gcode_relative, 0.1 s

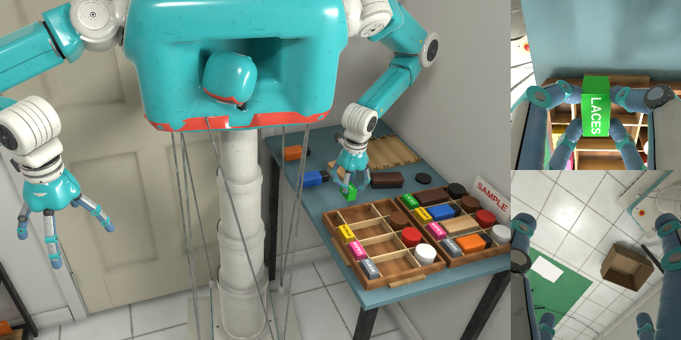R 354 -332 328, 0 0 -100, 0 100 0, 126, tips 0 -73 123, 72 0 123, 0 72 123, -72 0 123. L 33 302 102, 0 0 -100, -84 55 0, 34, tips 0 24 122, 23 0 122, 0 -24 122, -23 0 122. Base. Camera 918 -69 864, -79 10 -61, 12 99 0

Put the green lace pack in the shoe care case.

T2 G91 G1 X14.9 Y-11.4 Z-2.6 A0.0 B0.0 C-0.7 S19.3
